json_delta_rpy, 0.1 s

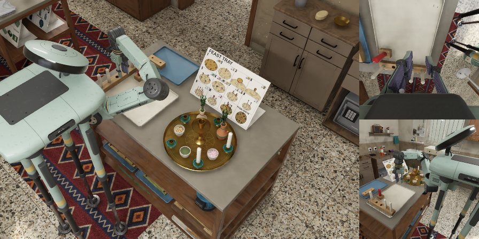R 507 103 1042, 0 -1 -100, -99 -15 0, 31. Base. Camera -315 -1086 2377, 46 43 -78, 69 -73 1

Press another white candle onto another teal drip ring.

{"arm": {"position": {"x": 1.6, "y": 23.4, "z": -1.7}}}
